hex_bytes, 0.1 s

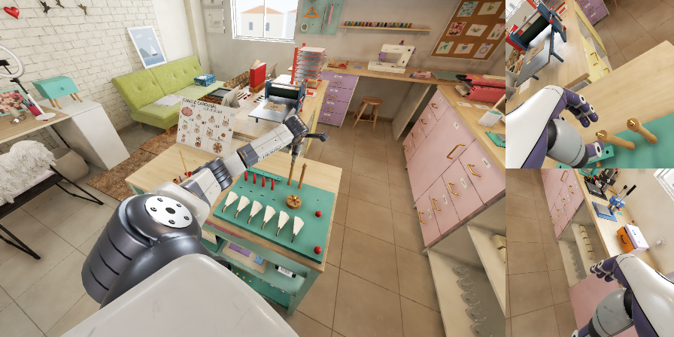R 446 296 104, 0 100 0, 93 0 38, 96, tips 15 -12 123, 21 106 124, 4 106 125, -13 107 122, -28 104 102. L 188 514 653, 0 100 0, -27 0 -96, 27, tips 15 -26 125, 24 -68 126, 7 -68 125, -10 -40 66, -21 -39 59. Head 51 42. Camera 719, 0 67 74, 100 0 0

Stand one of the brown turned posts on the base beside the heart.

8008008008008008000008008008008008008008008008008008008008008008007FA80A8768008008008CA800800800800800800800800800800800800800800800800800
